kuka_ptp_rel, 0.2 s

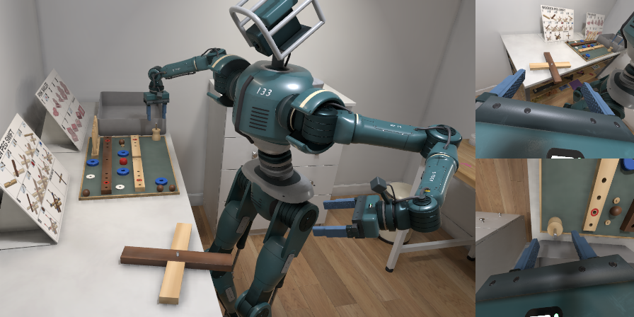R joints 88 120 -109 76 -83 70 -132, 96 -719 125, 0 0 -100, 100 -4 0, 64. L joints 89 136 -100 113 -24 77 -96, 209 426 302, 49 -79 -37, -85 -53 0, 110. Torso joints 461. Base. Camera 838 882 796, -55 -71 -44, -81 58 10

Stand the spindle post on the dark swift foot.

R: PTP_REL {A1 0.43, A2 -0.21, A3 -0.89, A4 -0.76, A5 0.27, A6 -0.84, A7 -0.36}
